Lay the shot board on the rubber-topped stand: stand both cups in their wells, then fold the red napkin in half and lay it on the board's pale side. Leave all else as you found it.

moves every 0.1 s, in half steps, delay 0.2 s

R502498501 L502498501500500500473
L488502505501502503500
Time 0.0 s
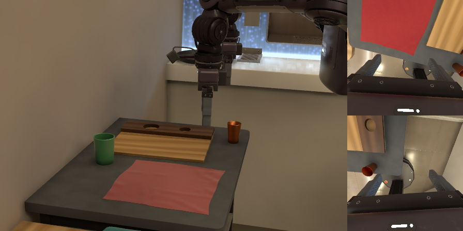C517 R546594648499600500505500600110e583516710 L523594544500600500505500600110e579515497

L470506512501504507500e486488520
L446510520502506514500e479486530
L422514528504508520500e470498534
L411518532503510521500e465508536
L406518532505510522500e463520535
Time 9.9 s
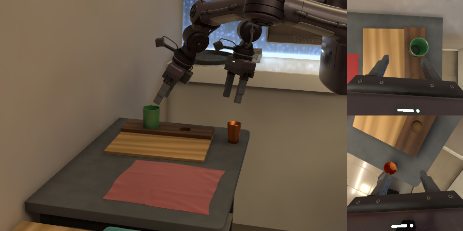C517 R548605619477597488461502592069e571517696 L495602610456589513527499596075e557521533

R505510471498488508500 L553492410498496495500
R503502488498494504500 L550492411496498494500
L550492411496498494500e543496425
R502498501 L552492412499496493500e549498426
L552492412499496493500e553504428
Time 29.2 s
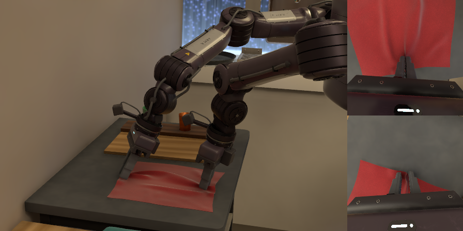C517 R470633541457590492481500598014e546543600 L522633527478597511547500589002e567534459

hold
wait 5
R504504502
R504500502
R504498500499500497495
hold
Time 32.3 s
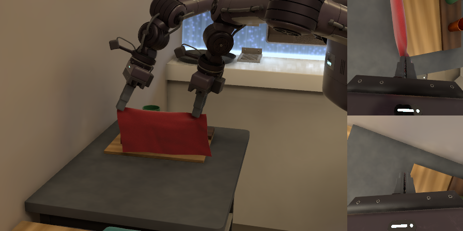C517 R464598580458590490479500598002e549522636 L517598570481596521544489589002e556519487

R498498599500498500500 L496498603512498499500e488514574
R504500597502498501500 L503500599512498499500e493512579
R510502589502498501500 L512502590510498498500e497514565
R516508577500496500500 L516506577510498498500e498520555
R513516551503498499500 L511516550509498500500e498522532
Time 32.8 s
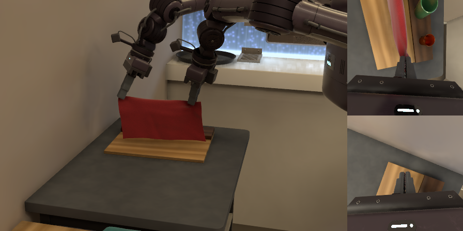C517 R463598606458590490476500597002e555522650 L516598597482594529541480589002e554522505

R508526524507500499500 L506526523509498500500
R502538492514500498500 L500536491512500499500
R495546469520500496500 L496546467514500498500
R492548452524500496500 L493548450517500497500
R492546443526500497500 L492544443518500495500
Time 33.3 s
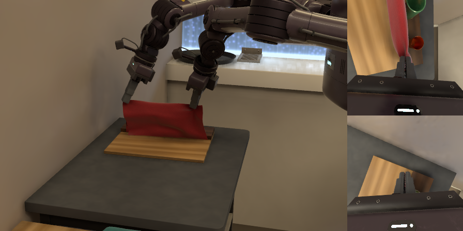C517 R465607613460592497475492596002e555525652 L517607604483591539539471587002e552530506

R493544441525500494500 L492542443518500495500e504540424
R494542444525500494500 L494544444517500497500e509538427
R493544446526500497500 L492544443519500498500e514542427
R493544446526500497500 L491544445520500496500
R493538450522500495500 L493538450515502496500
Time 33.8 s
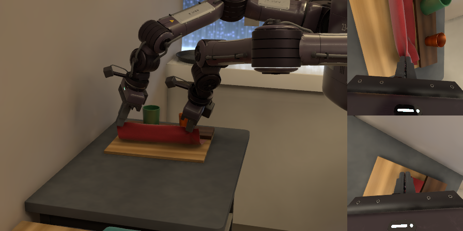C517 R461621597464591519474470592002e545532623 L514620588485583553538455581002e554542484

R495532460519500498500 L495532460512500497500
R499524475513500500500 L497524474510500498500
R503512486507500499500 L501514485
R505502494 L501506494502500501500
R508498502501500503500
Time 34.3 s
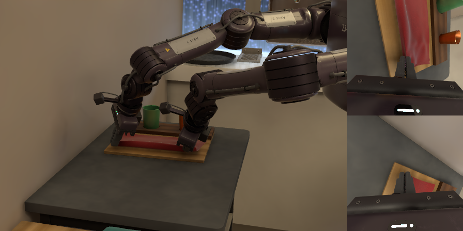C517 R459629587467588533473457586002e547547595 L512628578488577562537446575002e558549474

hold
hold
hold
hold
R507498504500500500514 L502498501500500500514
hold
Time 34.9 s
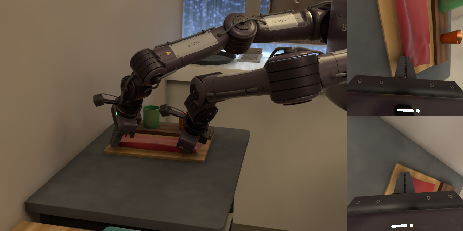C517 R459629587466588533473457586002e547547594 L512629578487577562537445575002e558549473

hold
hold
hold
hold
R508496502 L502498496
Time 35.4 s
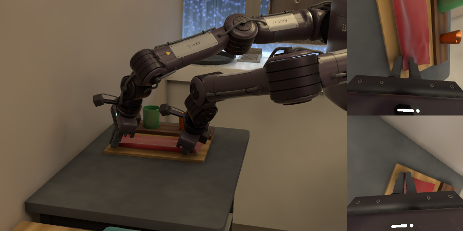C517 R459629587466588533473457586016e548548594 L512628578488577563537445575016e558549474

R507482490495500497500 L499484484494500504500
R510468480489500495534 L499468470486500506534
R520456490487500496500 L510450467482500509500e501450489
R531448504484500497500 L523442467480500510500
R541434516480500495500 L529434468474500512500
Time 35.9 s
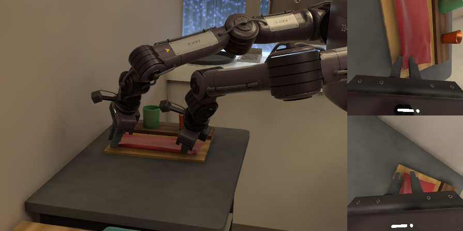C517 R459625583469590529472462588037e546543597 L512624573485581557539452578016e559543471

R550424520477500493500 L535426466471500513500
R553418519475500492500e510434598 L535424461471500513500e510428498
R550422516478500491500e519436580 L532428462474500512500e513432506
R541438511481500493500e518458555 L526444470480500510500e508450506
R527462509487500494500 L518466482487500505500e505470509
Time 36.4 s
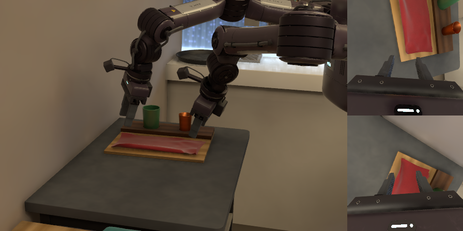C517 R471606587473596510470482594050e547523627 L520605563475590537543477587050e562525469

R513482504 L509484491493500501500
R505494503498500499500 L502494496497500501500
hold
hold
hold
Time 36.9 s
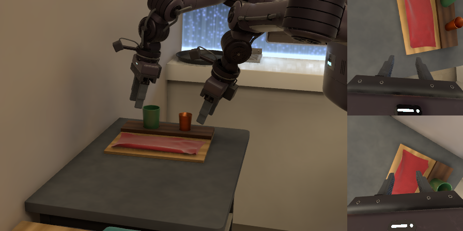C517 R475599589476597503470490595050e549520633 L523598559471591529544486589050e563520470

hold
hold
R503500499
R504500497
hold
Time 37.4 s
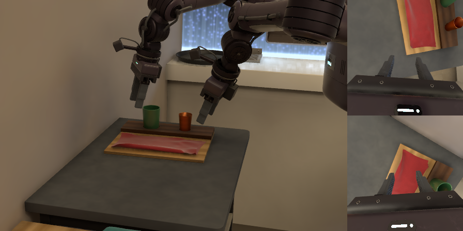C517 R475598589476597503470490595050e549520633 L523598560471591529544486589050e563520470

hold
hold
hold
hold
hold
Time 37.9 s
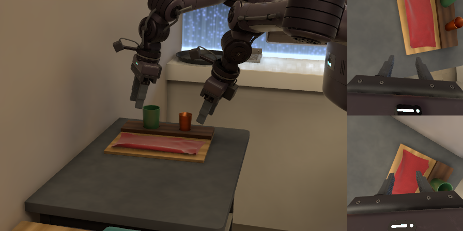C517 R475599588476597503470490595050e549520633 L523598560471591529544486589050e563520470

hold
hold
hold
hold
hold
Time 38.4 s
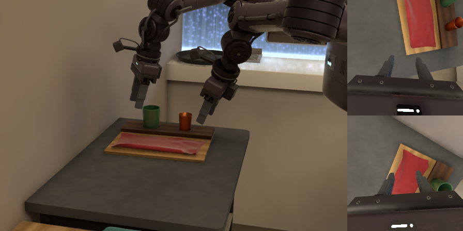C517 R475599588476597503470490595050e549520633 L523598560471591529544486589050e563520470

done
